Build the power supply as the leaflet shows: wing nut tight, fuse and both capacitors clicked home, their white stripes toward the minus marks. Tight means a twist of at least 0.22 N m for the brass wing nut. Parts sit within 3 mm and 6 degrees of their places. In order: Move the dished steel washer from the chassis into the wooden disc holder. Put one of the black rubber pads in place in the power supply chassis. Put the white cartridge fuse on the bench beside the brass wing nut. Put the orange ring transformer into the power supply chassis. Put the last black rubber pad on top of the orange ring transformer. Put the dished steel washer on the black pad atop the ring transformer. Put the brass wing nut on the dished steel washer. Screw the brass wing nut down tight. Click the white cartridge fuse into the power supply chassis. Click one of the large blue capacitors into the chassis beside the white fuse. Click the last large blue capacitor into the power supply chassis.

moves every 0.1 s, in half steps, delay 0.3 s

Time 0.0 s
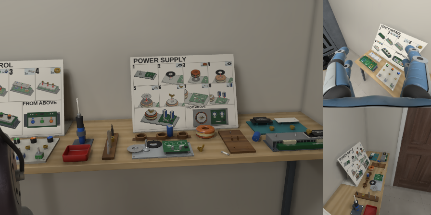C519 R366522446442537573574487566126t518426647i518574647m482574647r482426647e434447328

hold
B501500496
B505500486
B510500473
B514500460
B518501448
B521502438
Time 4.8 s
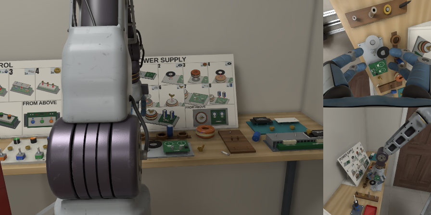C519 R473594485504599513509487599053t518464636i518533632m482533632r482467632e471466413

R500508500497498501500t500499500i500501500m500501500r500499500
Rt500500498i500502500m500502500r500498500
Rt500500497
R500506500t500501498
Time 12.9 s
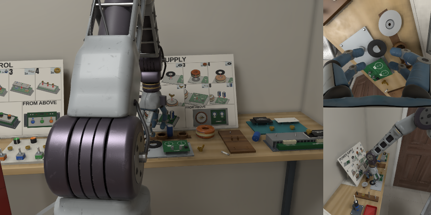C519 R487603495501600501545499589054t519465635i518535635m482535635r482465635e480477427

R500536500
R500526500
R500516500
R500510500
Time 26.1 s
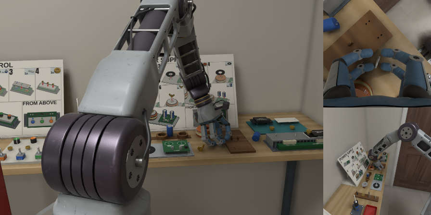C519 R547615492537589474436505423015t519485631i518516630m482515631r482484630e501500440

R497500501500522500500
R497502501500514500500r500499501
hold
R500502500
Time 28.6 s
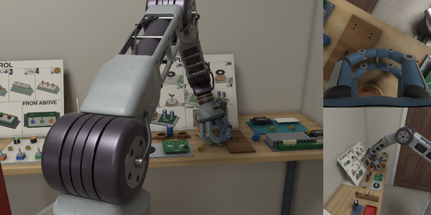C519 R546614492528589465417504444000t519494629i518504629m482508631r482492631e503504442

R422470511502526504500
R407486513502530504500
R402494513502530504500
R403498511502530504500
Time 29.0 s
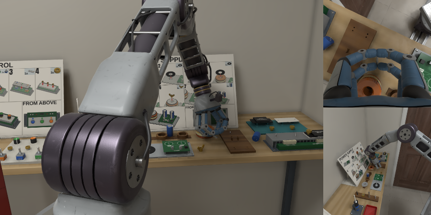C519 R538606493523590463412504453000t519494629i518504629m482508631r482492631e498499440

R403500511502530504500
R408508512502530504500
R415516511502528504500
R435524509503522502500
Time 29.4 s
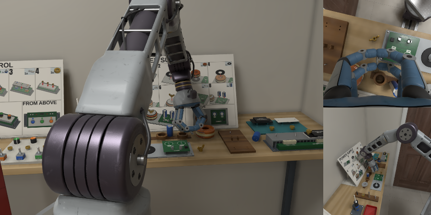C519 R517605496513591461404503474000t519494629i518504629m482508631r482492631e490499442

R458530506503516502500
R480524502
R495512501
hold
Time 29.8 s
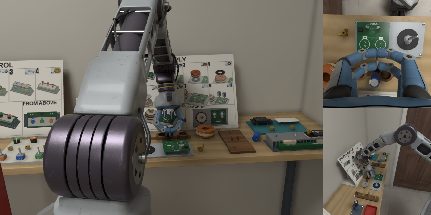C519 R500608498505592462400502492000t519494629i518504629m482508631r482492631e485501444

hold
hold
R498502499
R498508499502502501500
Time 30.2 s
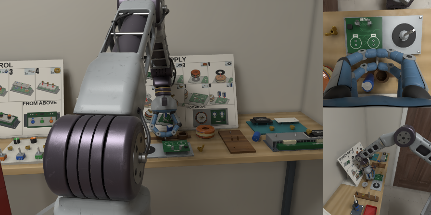C519 R498611499503592462400501494000t519494629i518504629m482508631r482492631e485501444

R498510499
R499510497
R499510497
R500508496
R501502491
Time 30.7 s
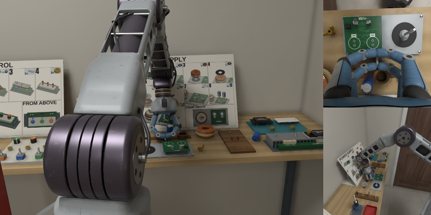C519 R498613498502593463400500495000t519494629i518504629m482508631r482492631e485502445

R500500488
R500500488
R502500489
R503500488
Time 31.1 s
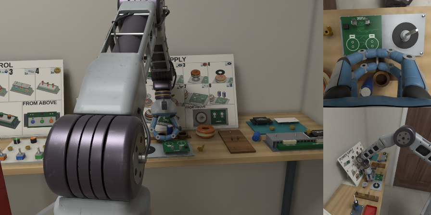C519 R498614497502593463400500495000t519494629i518504629m482508631r482492631e485501444

R500500488
R500500488
R501500491
R501500494
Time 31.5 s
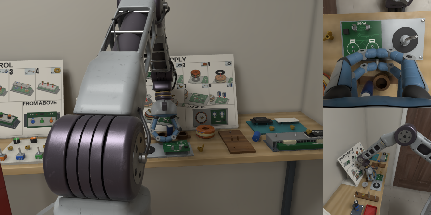C519 R498614494502593463400500495000t519494629i518504629m482508631r482491631e485499443

R502500497
R506500501
R509500505
R509500508
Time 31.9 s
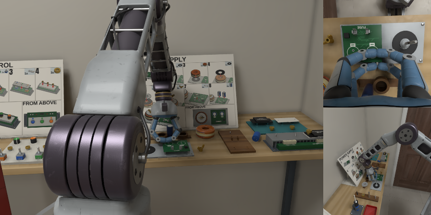C519 R498614493502593463400500495000t519494629i518504629m482508631r482492631e485498442

R509500508
R503500502
R499500495
R493500492
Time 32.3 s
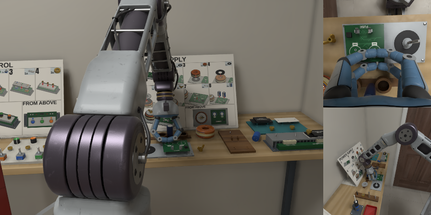C519 R500614494502593463400500495000t519494629i518504629m482508631r482492631e486499443

R495500493
hold
R502500501
R506500506
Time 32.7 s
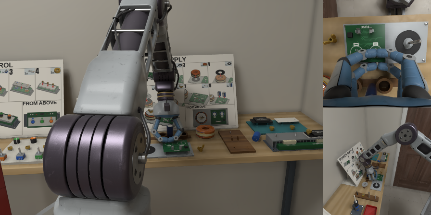C519 R500614493502593463400500495000t519494629i518504629m482508631r482491631e486498442

R509500508
R509500508
R505500503
R498500496
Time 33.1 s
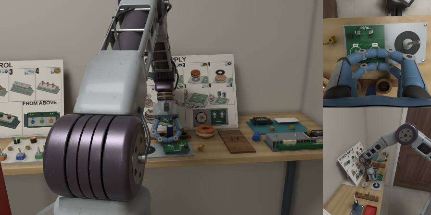C519 R500614493502593463400500495000t519494629i518504629m482508631r482491631e487499443

R493500492
R495500493
R498500496
R503500499
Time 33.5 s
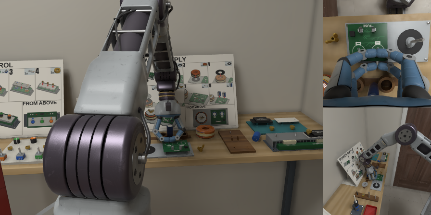C519 R501614493502593463400500495000t519494629i518504629m482508631r482491631e487499443

R507500500
R511500502
R511500502
R512500500
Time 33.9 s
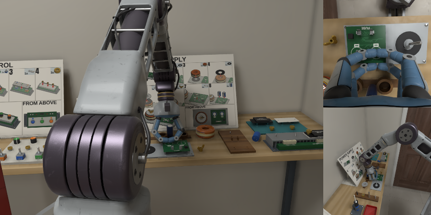C519 R501614493502593463400500495000t519494629i518504629m482508631r482491631e487498442

R512500500
R513500501
R513500501
R512500500
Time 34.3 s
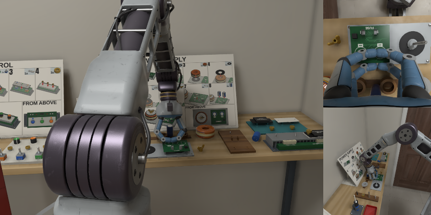C519 R503614493502593463400500495000t519494629i518504629m482508631r482491631e488499442

hold
hold
hold
R502500501501500503500
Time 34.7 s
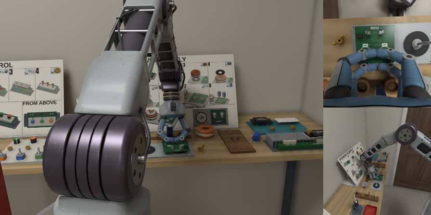C519 R506614493502593463400500495000t519494629i518504629m482508631r482491631e489499442

R503500502
R508502502
R509502501
R512500500
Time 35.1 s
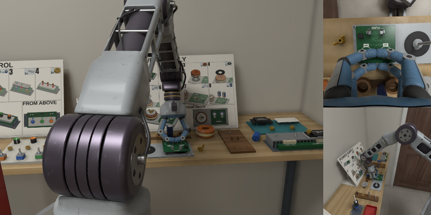C519 R506614493501593463400499495000t519494629i518504629m482508631r482491631e490499442

R512500500
R511500502
R511500502
R509500501
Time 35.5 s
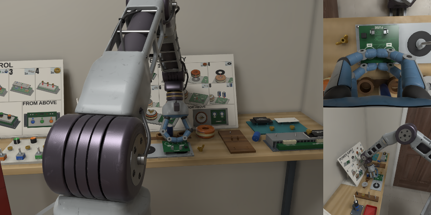C519 R508614493501593463400499495000t519494629i518504629m482508631r482491631e491500442

hold
R502500501
hold
hold
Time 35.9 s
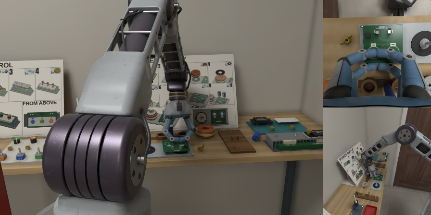C519 R510614493501593463400499495000t519494629i518504629m482508631r482491631e492500442

R499500502
R499500506501500498500
R497500512
R498500520
R499500522
R498496520
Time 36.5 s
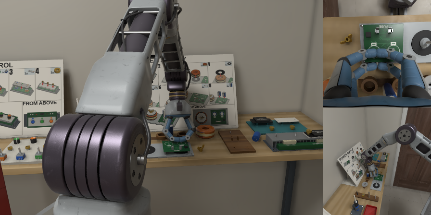C519 R510614494502593463400500495000t519494629i518504629m482508631r482491631e492501443

R499492513
R500488507
R500480504
R501470503500502500500
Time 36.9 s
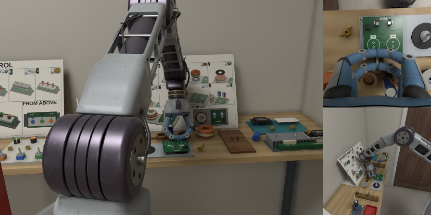C519 R510613499502593463400500495000t519494629i518504629m482508631r482491631e491504444

R504470500504514500500
R508474498511528502500
R514484496512542503500
R516492496514552504500
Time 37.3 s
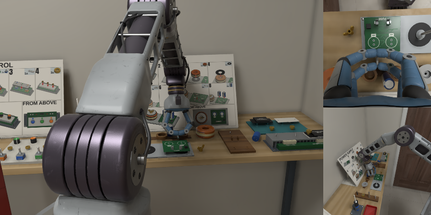C519 R510608499501593464400500496000t519494629i518504629m482508631r482491631e492501443

R518500497513556505500
R518500497513556505500
R520502498511556504500
R518502497510558506500
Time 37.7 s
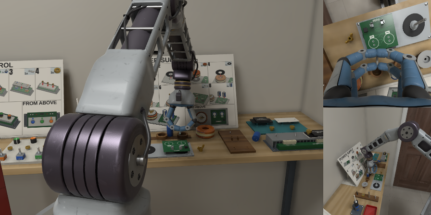C519 R512606499489596475404497529000t519494629i518504629m482508631r482492631e497495438

R518504497508558507500
R519504495506556506500
R518502497506556506500
R515500497506556506500
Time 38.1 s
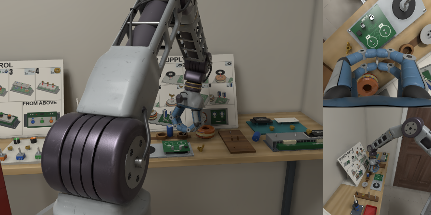C519 R516606499477597489425490566000t519494629i518504629m482508631r482492631e503491433

R516502496505556507500
R516504496502558508500
R518504497502558508500
R515504497502556508500
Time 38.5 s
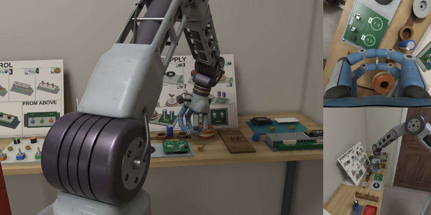C519 R519607499472596504459484590000t519494629i518504629m482508631r482492631e507487428

R516502496500556507500
R518502497499556509500
R515502497501556510500
R515504497499558509500
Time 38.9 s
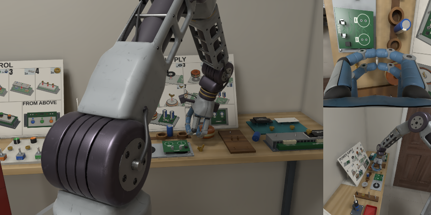C519 R523607498470594518502481598000t519494629i518504629m482508631r482492631e510485425

R515504497499558509500
R515504497499556509500
R515502497499556509500
R515502497501556510500
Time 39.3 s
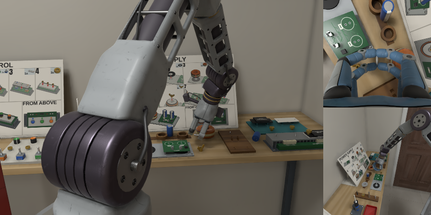C519 R527608498474592530544484588000t519494629i518504629m482508631r482492631e511483422

R515504497500556512500
R515506497498556511500
R515506497499556509500
R513508498499556509500
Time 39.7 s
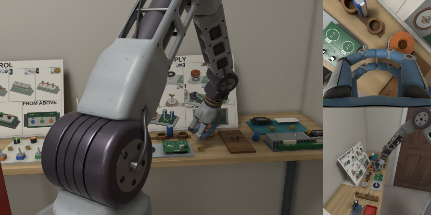C519 R530609498482590539578488562000t519494629i518504629m482508631r482492631e511481420

R511510497499552509500
R507514500499546509500
R504520500500530507500
R503526499501514503500
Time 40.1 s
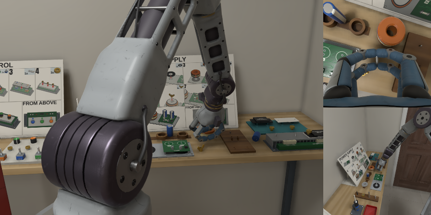C519 R534610497492589544597496525000t519494629i518504629m482508631r482492631e510480420

R501518498500504500500
hold
hold
hold
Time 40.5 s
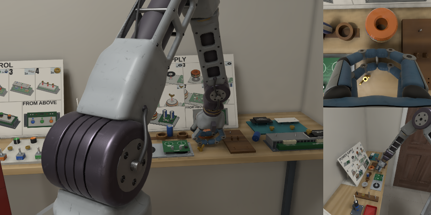C519 R535615497497589545600500506000t519494629i518504629m482508631r482492631e510482422

R500502500t500506496i500490493m500486490r500514490
Rt500500499i500498498m500494495r500506495
R500502500t500494501i500507501m500503499r500497499
Rt500492502i500510502m500507500r500494500
R500500500503502499500m500508500r500493500
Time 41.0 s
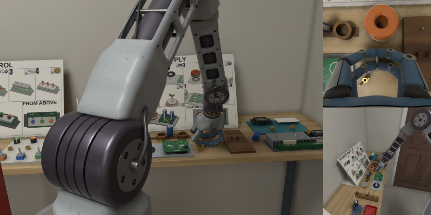C519 R535615497497589545600500506000t519493629i518505629m482508631r482491631e510482422

R500500500506502501500t500496501m500505501
R498500499511500502500r500498500
R499500497513498501500i500501500
R498500496515500502500
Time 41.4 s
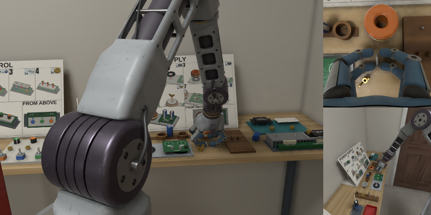C519 R535615497498588547600500505012t519485631i518514631m482515630r482485630e510482422

R499500497517500503500
R501500498518500501500
R501500498516500500500
R498500499516500500500
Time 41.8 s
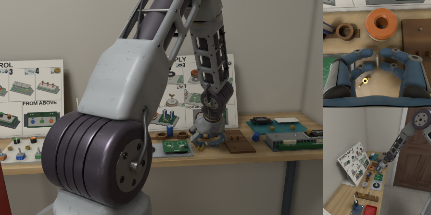C519 R534615497496582557600500506014t519485631i518515631m482515630r482485630e512482420

R500500500518500501500
R501500498517500503500
R501500498515500502500
hold
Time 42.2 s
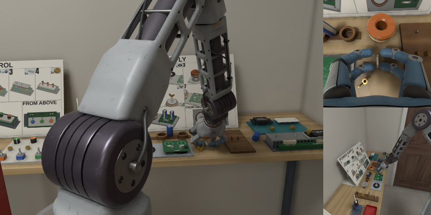C519 R535614497497575566600500505014t519485631i518515631m482515630r482485630e514483420

R500500500504500500500r500500501
hold
hold
Rt500502500i500498500m500499501r500502501
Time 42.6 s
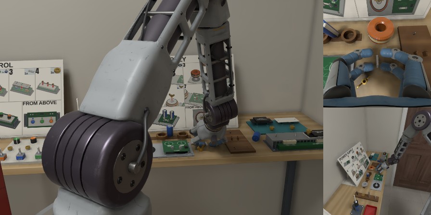C519 R535613497496570572600500505014t519485631i518515631m482515630r482485630e516484420

Rt500506500i500495500m500495500r500505500
Ri500495500r500505500
Rt500505500i500495500m500494500r500506500
Rt500504500i500495500m500495500r500505500
Rt500504500i500495500m500495500r500505500
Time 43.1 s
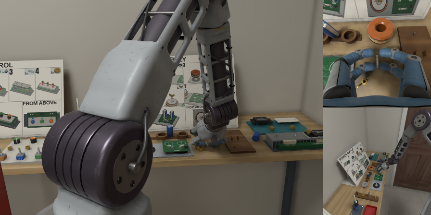C519 R535613497496569572600500505006t519489631i518511631m482512631r482489631e516484420

Rt500504500i500496500m500499500r500501500
Rt500500498i500498498m500497498r500503498
Rt500501497i500495496m500494496r500506496
hold
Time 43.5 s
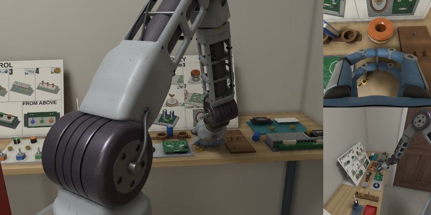C519 R535613497496569572600500505000t519493631i518506631m482509631r482492631e516484420

hold
Rt500503498i500495497m500492495r500508495
R500500500t500506496i500491494m500488492r500512492
R500498500t500508495i500488492m500484490r500516490
R500496500i500488492
R502490501r500516489
R498484499m500484489
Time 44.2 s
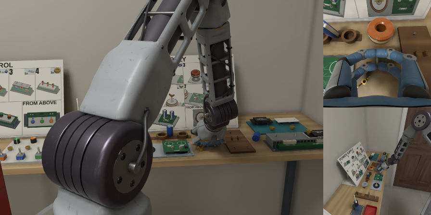C519 R535613497496569572600500505000t519494629i518505629m482509631r482492631e516484420

R489462491498500499500
R474446481
R450454459496500500500
R427478442
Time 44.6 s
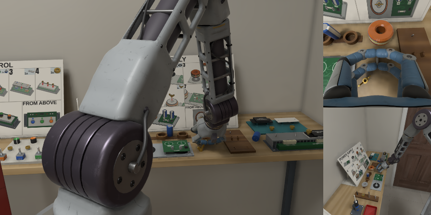C519 R535611497496570572600500505000t519494629i518504629m482509631r482492631e515482419

R418490434496498500500
R416498433495498501500
R420508435495498501500
R427520442496500500500
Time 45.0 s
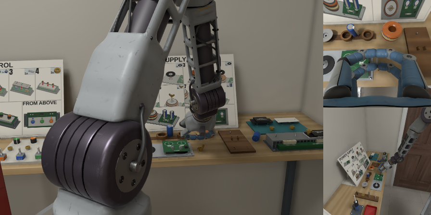C519 R520603485497572570600500505000t519494629i518504629m482509631r482492631e505470411

R448532458496500500500
R470536476
R487526490
hold
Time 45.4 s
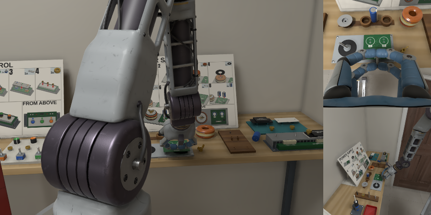C519 R505606473496574567600500506000t519494629i518504629m482509631r482492631e498468411

R500500500
hold
hold
hold
R500506500
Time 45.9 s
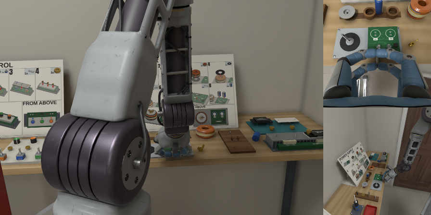C519 R504610472496574567600500506000t519494629i518504629m482509631r482492631e499471414

R500510500
R501510503
R501508503
R500508504
R499504509
